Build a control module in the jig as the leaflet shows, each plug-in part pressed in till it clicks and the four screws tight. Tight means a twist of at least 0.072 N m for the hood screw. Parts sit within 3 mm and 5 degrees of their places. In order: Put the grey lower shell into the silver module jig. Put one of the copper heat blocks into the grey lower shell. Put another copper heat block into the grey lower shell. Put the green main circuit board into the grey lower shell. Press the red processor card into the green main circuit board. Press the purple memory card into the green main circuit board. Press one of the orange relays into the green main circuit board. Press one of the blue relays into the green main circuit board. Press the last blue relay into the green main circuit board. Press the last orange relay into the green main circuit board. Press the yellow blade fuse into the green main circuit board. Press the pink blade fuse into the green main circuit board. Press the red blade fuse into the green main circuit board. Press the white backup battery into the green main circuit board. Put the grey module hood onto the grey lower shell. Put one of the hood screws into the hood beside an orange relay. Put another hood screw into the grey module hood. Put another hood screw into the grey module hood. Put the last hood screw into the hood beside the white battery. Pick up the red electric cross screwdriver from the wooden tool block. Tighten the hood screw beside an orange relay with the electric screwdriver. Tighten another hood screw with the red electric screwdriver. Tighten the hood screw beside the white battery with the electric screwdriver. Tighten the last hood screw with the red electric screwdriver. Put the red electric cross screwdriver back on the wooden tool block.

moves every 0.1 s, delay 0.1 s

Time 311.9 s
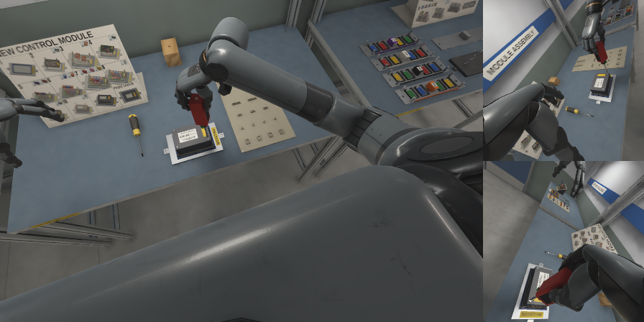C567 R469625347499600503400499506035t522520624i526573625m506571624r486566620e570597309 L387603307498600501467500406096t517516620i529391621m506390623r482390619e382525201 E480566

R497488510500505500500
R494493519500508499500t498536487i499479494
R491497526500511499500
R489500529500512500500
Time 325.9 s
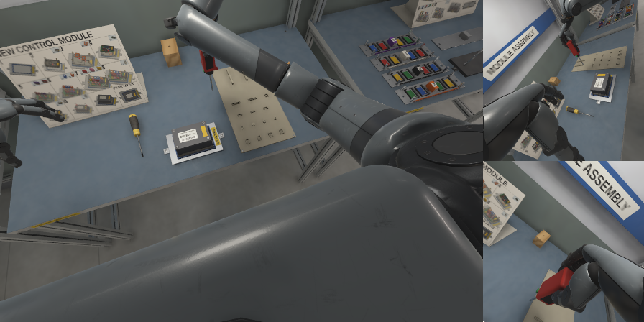C567 R471617398502600504472497596036t516520624i526571625m506573624r486566620e546589319 L387603307498600501467500406096t517516620i529391621m506390623r482390619e382525201 E480566

Ri500482495m499486495 B524500505
Ri500482495m499486495 B533500508
Ri500482495m499486495 B542500510
Ri500482495m499486495 B549501511
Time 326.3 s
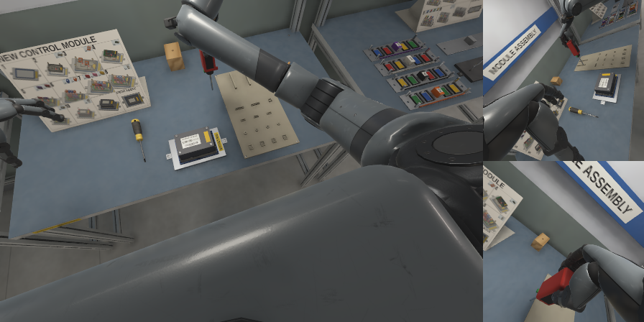C567 R470616398502600504471497596036t516520624i526571625m506573624r486566620e545589323 L387603307498600501467501406096t517516620i529391621m506390623r482390619e380525204 E480566

Ri500482495m499486495 B555501512
Ri500482495m499486495 B558501511
Ri500482495m499486495 B561501510
Ri500482495m499486495 B562501511
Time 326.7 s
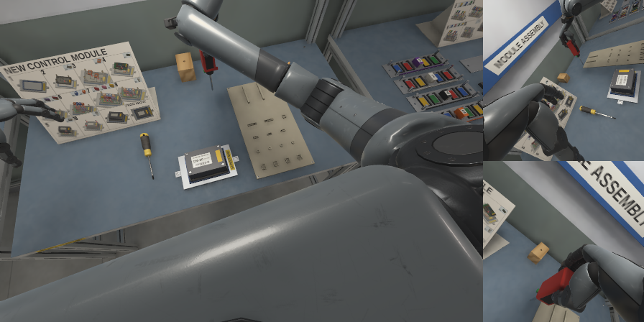C567 R471617398502600504471497596036t516520624i526571625m506573624r486566620e545589323 L387603307498600501467500406096t517516620i529391621m506390623r482390619e381525203 E480566

Ri500482495m499486495 B561501511
Ri500482495m499486495 B558501511
Ri500482495m499486495 B554501510
Ri500482495m499486495 B548500508
